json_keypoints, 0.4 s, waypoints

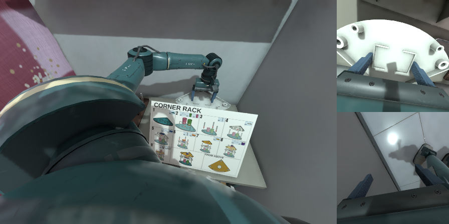R 32 -377 443, 1 -3 -100, -53 85 -3, 110. L 536 335 971, 1 1 -100, -68 73 0, 98. Base. Head 52 46. Camera 79 63 1382, 43 55 -72, 78 -62 0
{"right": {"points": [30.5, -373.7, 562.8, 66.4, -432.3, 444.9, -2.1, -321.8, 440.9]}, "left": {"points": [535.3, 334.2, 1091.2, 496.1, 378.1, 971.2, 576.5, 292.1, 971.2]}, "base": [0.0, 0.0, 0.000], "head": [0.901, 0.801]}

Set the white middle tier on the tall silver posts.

{"right": {"points": [30.7, -373.3, 563.1, 66.4, -431.9, 445.2, -2.1, -321.5, 441.2]}, "left": {"points": [536.1, 334.4, 1089.7, 498.9, 373.9, 969.8, 572.6, 294.8, 969.6]}}
